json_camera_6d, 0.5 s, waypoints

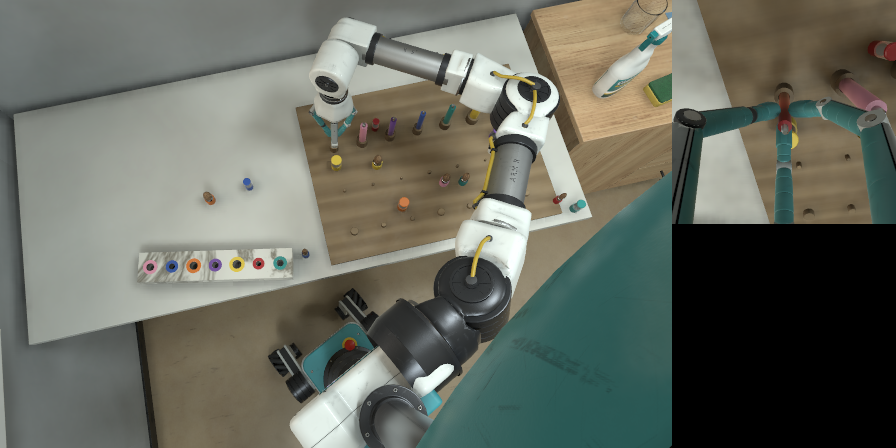R -5 -218 1218, 0 26 97, 88 46 -12, 9, tips 0 -10 200, 10 6 200, -9 5 201. Base. Camera 1212, 0 -26 -97
{"arm": {"position": [-0.005, -0.218, 1.218], "rotation": [0.472, -0.851, 0.230, 0.882, 0.456, -0.122], "gripper": 0.009, "thumb": [0.000, -0.010, 0.200], "index": [0.010, 0.006, 0.200], "middle": [-0.009, 0.005, 0.201]}, "base": [0.000, 0.000, 0.000]}

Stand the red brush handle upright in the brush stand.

{"arm": {"position": [-0.005, -0.218, 1.217], "rotation": [0.472, -0.851, 0.230, 0.882, 0.456, -0.123], "gripper": 0.020, "thumb": [0.000, 0.010, 0.191], "index": [-0.016, -0.010, 0.187], "middle": [0.017, -0.010, 0.186]}, "base": [0.000, 0.000, 0.000]}
